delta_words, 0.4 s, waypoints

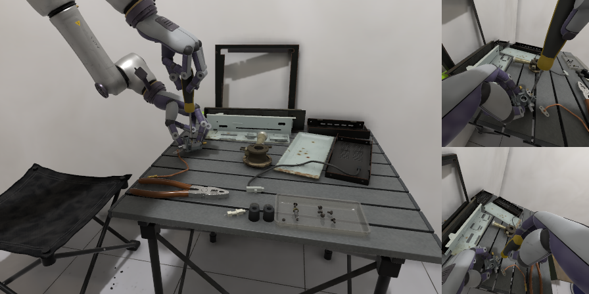R -76 141 662, 7 97 21, 94 1 -34, 14, tips 14 36 136, 24 69 138, 5 63 137, -11 28 71. L -82 297 710, 19 78 -60, -95 0 -31, 30, tips 17 -29 136, 24 -73 137, 6 -79 137, -11 -28 70. Camera 320, 0 40 91, 100 1 0

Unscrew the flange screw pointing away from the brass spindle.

R left 3 down 2 away 2 tipnear 1 ccw 48 tipright 5 close 13t503520494i499481493m500498499r500500500 L left 1 down 5 near 2 tipaway 0 close 15t496479494i501505499m499517494r500500500
